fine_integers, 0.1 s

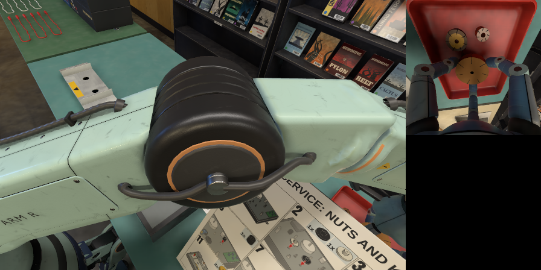R 517 -454 834, 11 -9 -99, 81 -56 14, 57, tips 0 -39 147, 31 16 146, -31 17 146. Base. Camera 138 -286 1295, 49 45 -75, 72 -69 6
51711,-45413,83442,26661,13954,874,5697,0,-3905,14667,3101,1643,14587,-3075,1736,14568,0,0,0

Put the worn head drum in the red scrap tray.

51665,-45383,83240,26660,13954,872,4223,0,-3027,14413,2330,1169,14388,-2279,1136,14271,-11,-6,1
